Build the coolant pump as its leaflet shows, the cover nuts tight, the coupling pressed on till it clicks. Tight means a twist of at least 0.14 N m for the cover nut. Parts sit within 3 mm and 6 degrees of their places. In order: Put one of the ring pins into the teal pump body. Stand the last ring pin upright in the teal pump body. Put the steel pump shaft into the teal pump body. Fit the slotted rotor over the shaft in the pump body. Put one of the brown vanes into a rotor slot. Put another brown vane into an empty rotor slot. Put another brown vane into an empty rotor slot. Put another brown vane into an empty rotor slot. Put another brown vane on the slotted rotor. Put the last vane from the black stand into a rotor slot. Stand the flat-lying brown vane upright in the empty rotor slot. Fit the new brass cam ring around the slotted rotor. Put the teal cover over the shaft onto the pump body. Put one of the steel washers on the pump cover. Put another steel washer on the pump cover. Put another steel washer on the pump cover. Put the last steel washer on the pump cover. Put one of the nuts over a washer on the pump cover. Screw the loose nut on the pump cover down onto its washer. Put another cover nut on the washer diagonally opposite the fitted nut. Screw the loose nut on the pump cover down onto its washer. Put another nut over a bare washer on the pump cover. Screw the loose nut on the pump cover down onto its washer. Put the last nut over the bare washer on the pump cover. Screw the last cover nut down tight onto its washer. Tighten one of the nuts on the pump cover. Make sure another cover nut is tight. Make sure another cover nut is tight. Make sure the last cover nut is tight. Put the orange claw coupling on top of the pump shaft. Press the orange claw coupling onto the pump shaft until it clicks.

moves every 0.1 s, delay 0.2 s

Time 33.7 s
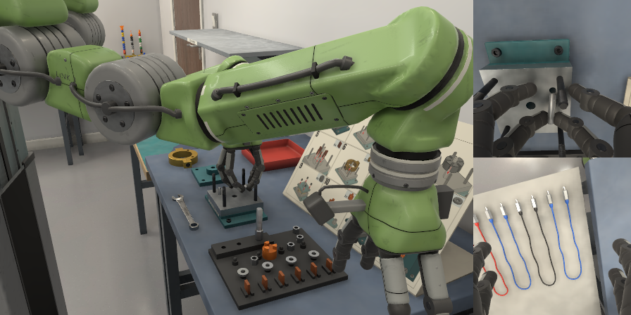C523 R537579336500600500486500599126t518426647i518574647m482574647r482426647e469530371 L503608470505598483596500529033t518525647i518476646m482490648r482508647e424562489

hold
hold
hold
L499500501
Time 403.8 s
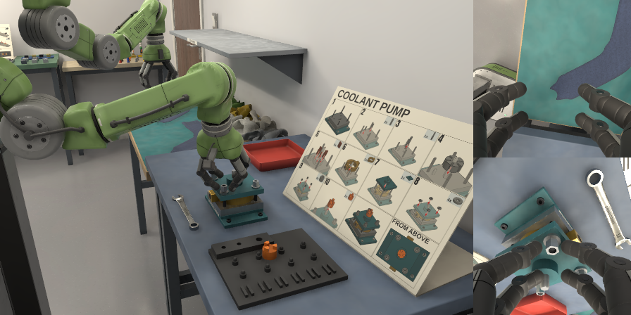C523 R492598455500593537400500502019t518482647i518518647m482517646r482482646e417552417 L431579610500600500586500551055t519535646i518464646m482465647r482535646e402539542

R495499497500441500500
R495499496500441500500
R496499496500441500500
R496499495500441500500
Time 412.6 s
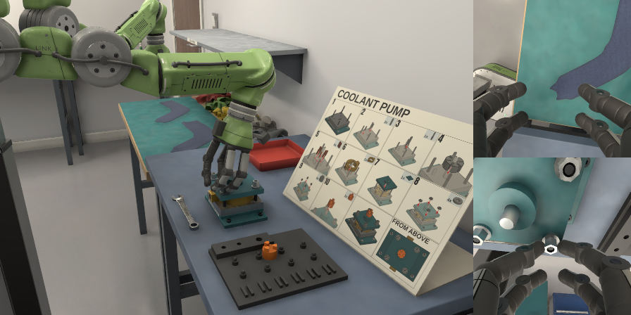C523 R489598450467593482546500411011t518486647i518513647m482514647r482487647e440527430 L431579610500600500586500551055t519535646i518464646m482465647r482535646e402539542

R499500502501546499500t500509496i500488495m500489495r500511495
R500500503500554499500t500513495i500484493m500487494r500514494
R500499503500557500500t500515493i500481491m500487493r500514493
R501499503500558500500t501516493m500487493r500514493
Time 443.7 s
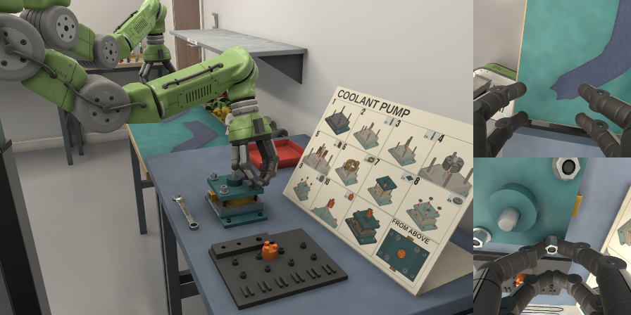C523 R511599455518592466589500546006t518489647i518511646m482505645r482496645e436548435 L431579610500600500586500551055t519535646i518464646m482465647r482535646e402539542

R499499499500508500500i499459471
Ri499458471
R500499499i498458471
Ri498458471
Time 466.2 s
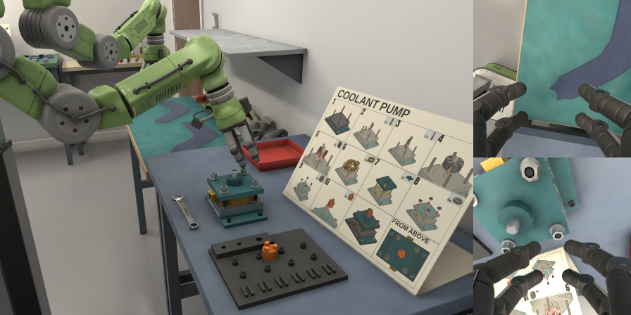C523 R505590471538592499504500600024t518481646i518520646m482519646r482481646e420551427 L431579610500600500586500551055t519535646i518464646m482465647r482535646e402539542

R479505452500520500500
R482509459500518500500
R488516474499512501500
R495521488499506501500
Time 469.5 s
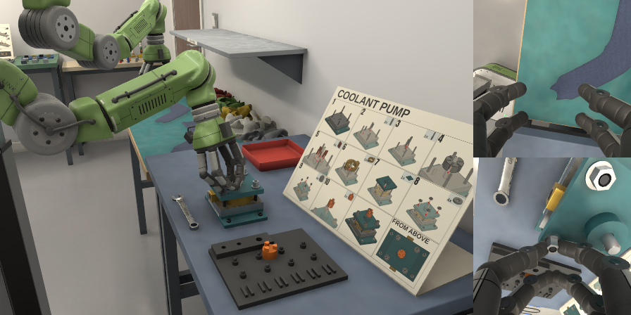C523 R495599449527593475567500574007t517490646i518513645m482505645r482496645e414554422 L431579610500600500586500551055t519535646i518464646m482465647r482535646e402539542

R499499499500503500500
R499499499500506500500e503495502
hold
Ri499461474
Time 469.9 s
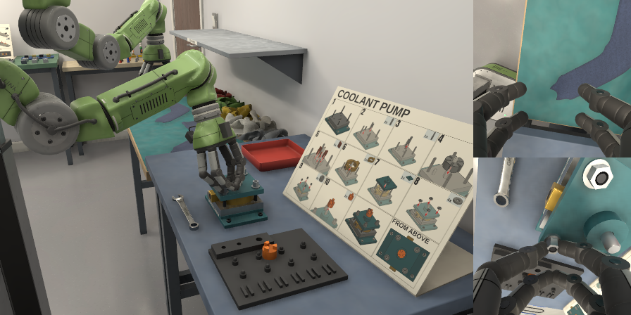C523 R494599449526593473570500571007t517490646i518513645m482505645r482496645e415553422 L431579610500600500586500551055t519535646i518464646m482465647r482535646e402539542

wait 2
Rt501516492i499478490m500480488r500521488
R500500499t500499500i500499500m500499500r500501500
Ri500501500m500501500r500499500
Rt500499500i500502500m500501500r500499500
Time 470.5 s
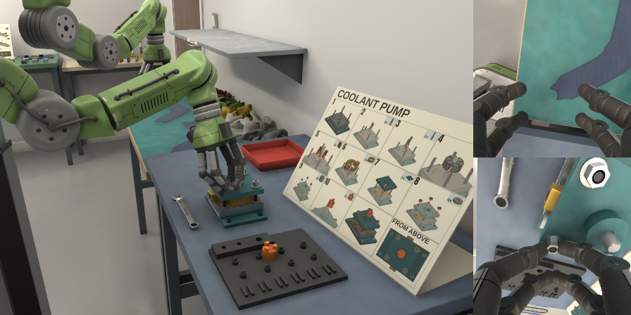C523 R494599449526593473571500571007t517489646i518513645m482505645r482495645e415553423 L431579610500600500586500551055t519535646i518464646m482465647r482535646e402539542

R499500498501501500500t500499499i500502499m500501499r500499499
Rt500498499i500502499m500502499r500498499
Rt501491499i500509500m500511500r500488500
R499499498t501487500i500514501m500517501r500483501
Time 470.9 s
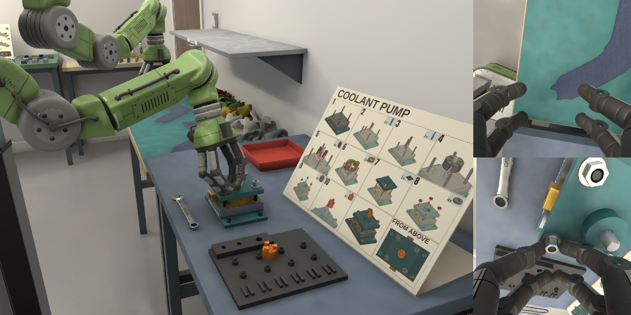C523 R495599449526593474572500570013t517487646i518515645m482508646r482493646e415553422 L431579610500600500586500551055t519535646i518464646m482465647r482535646e402539542

R502494493t501490500i500511501r500484501
R507489486502499502500t501495501i500505501m500510501r500490501
R516495472505496505500i500500501
R524505458507494508500
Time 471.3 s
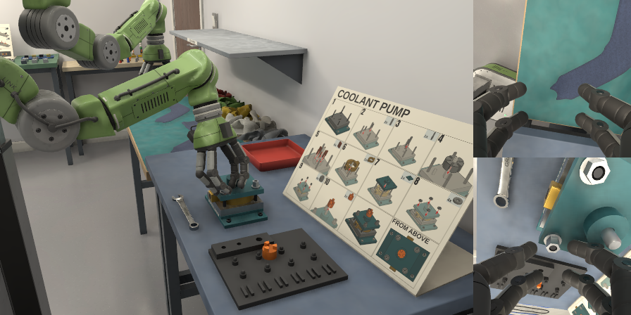C523 R495597447526593474572500570036t518475646i518527646m482523646r482477646e416552422 L431579610500600500586500551055t519535646i518464646m482465647r482535646e402539542

R530512448509493510500r500499500
R532513444510492511500i500499500
R532513444510492511500
R530513449508492510500
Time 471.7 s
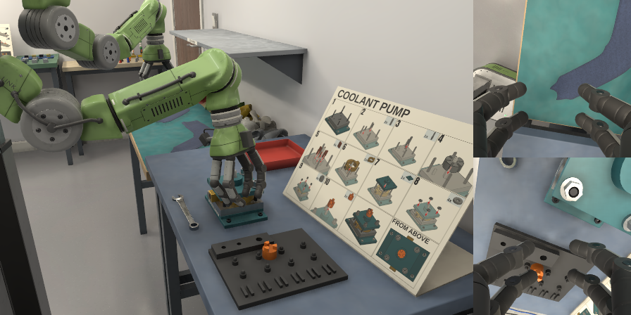C523 R506600430515598486565500576036t519474647i518526647m482525647r482475647e424551419 L431579610500600500586500551055t519535646i518464646m482465647r482535646e402539542

R523516460506494508500
R515516472505496506500
R506511486
hold
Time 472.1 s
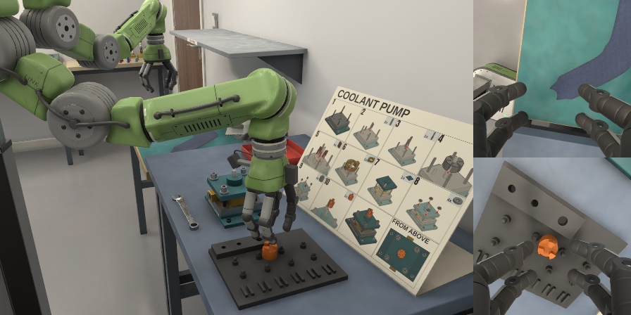C523 R517607411502600499557500582036t519474647i518526647m482525647r482474647e439547413 L431579610500600500586500551055t519535646i518464646m482465647r482535646e402539542

hold
hold
R499499500500499500500
R500500499
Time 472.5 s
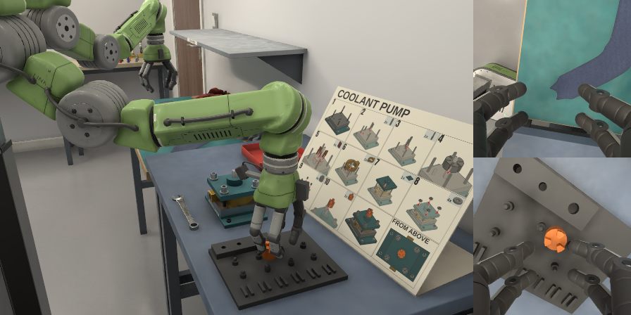C523 R517608409500600500557499582036t519474647i518526647m482525647r482474647e440547413 L431579610500600500586500551055t519535646i518464646m482465647r482535646e402539542

R500504499e502507500 L500501499
R500509501500499500500
R500511502
R500511501
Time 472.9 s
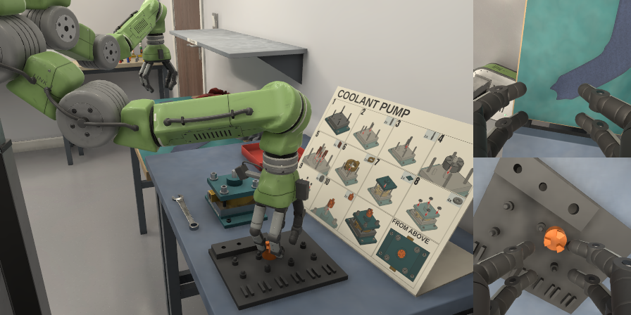C523 R518610409500600500556500583036t519474647i518526647m482525647r482474647e440549413 L431580610500600500586500551055t519535646i518464646m482465647r482535646e402540542

R498511499
R499507499
R500504499
L499499499
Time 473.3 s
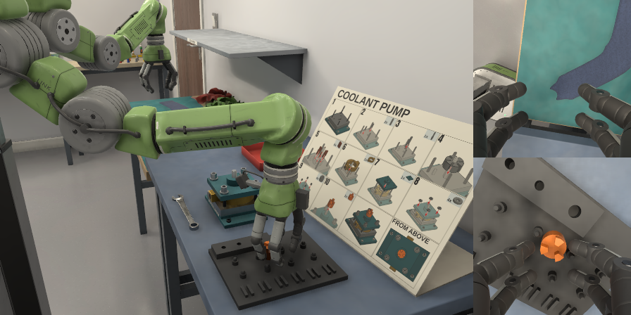C523 R518614410500600500555500583036t519474647i518526647m482525647r482474647e441550413 L431579610500600500586500551055t519535646i518464646m482465647r482535646e402540542

R499500499
hold
hold
hold
hold
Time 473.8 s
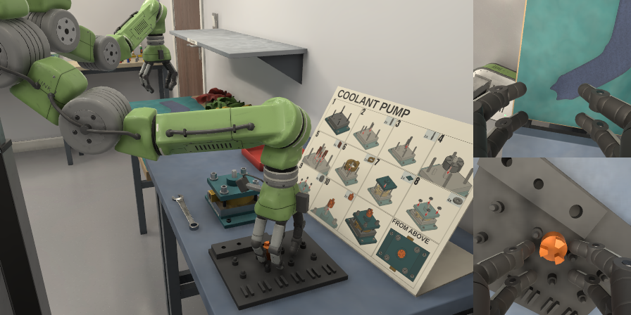C523 R518615410500600500555500583036t519474647i518526647m482525647r482474647e441550413 L431579610500600500586500551055t519535646i518464646m482465647r482535646e402540542

R499498500
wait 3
R499499499500499500500t500505500i500494500m500495500r500505500
R499499499500498500500
R499500500500499500500t500505500m500495500
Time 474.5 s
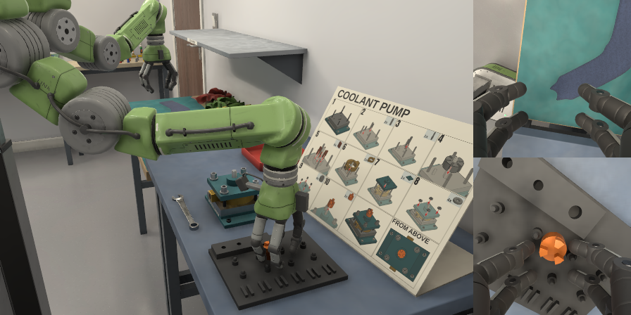C523 R518615410500600500555500584034t519475647i518525647m482525647r482475647e441550413 L431579610500600500586500551055t519535646i518464646m482465647r482535646e402540542

R499500500500501500500t500505500i500495500m500495500r500505500
Rt500505498i500492497m500493498r500507498
Rt500515494i500477490m500479491r500521491
Rt500524488i500465481m500469483r500531483
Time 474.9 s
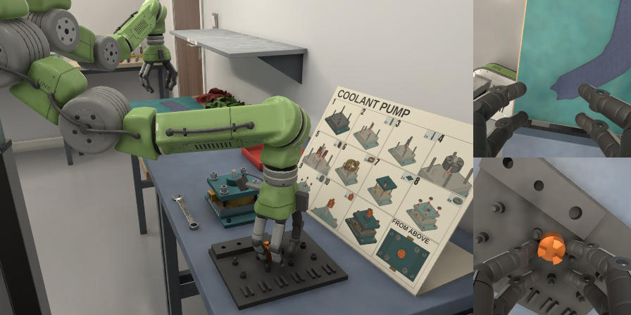C523 R518615410500600500555500584025t519480647i518521647m482518646r482482646e441550413 L431579610500600500586500551055t519535646i518464646m482465647r482535646e402540542

R500499499t500522490i500469485m500476488r500524488
R500497499t500522491i500470487m500486494r500514494
R499494499t500520492i500473488m500488495r500512495
R499492499t500519492i500474489m500489495r500511495
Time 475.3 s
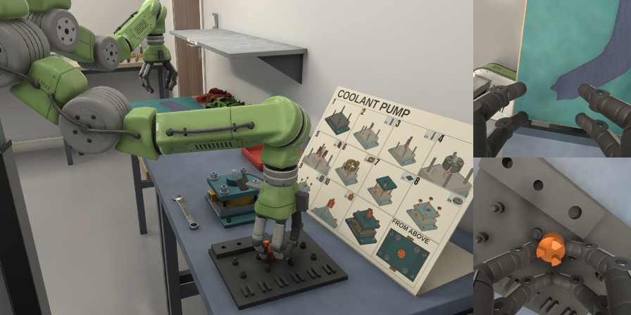C523 R518614410500600500555500584021t519481646i518518645m482505641r482494641e441550413 L431579610500600500586500551055t519535646i518464646m482465647r482535646e402540542

R499491499t500517494i500476490m500491496r500509496
R499490499t500515494i500478492m500493497r500507497
R499490499t500514495i500480493m500494498r500505498
R499493499t500513495i500481493m500496498r500504498
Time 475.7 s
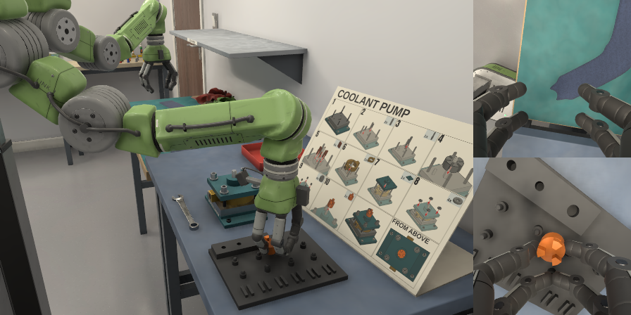C523 R518611410500600500555500584021t519481646i518519646m482506642r482494642e441549413 L431579610500600500586500551055t519535646i518464646m482465647r482535646e402540542

Rt500512496i500483494m500497499r500503499
Rt500511496i500484495m500498499r500502500
Ri500485495m500499499r500501500
R498498501500499500500t500510497i500486496
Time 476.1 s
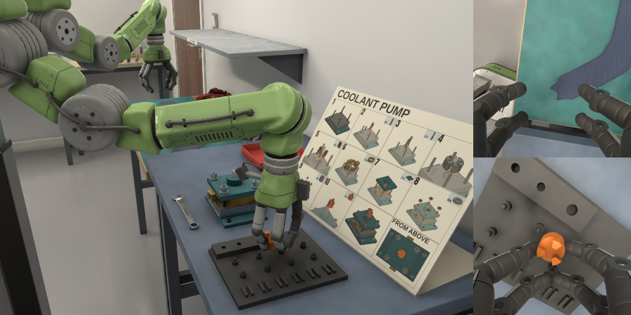C523 R518609410500600500555500584022t519481646i518519646m482506642r482493642e441549413 L431579610500600500586500551055t519535646i518464646m482465647r482535646e402540542

R496491509500494500500i500487496m500501500r500500499
R493483520499488500500t500509497r500499500
R489480535499482500500
R485481547498477501500i500488496
